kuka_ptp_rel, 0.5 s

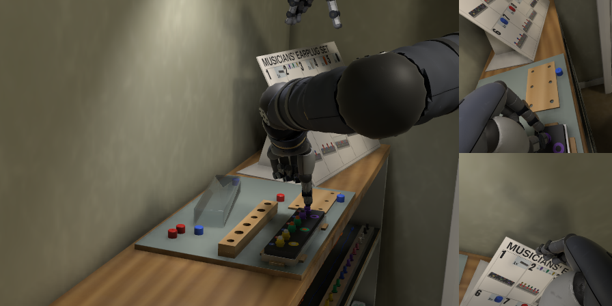R joints 106 9 -75 86 -112 99 -107, 550 46 344, 0 0 -100, 100 0 0, 96, tips 15 -12 123, 21 106 124, 4 106 125, -13 107 122, -28 104 102. L joints 8 86 -26 123 -76 43 155, 381 271 62, -12 -17 -98, -65 76 -5, 0, tips 15 -38 124, 17 -55 126, 7 -44 68, -10 -41 60, -21 -40 55. Torso joints 665. Camera -274 1198 446, 65 -71 -27, -74 -68 3

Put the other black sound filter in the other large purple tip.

L: PTP_REL {A1 -0.17, A2 -0.13, A3 -0.12, A4 -0.45, A5 0.21, A6 -0.07, A7 -0.64}
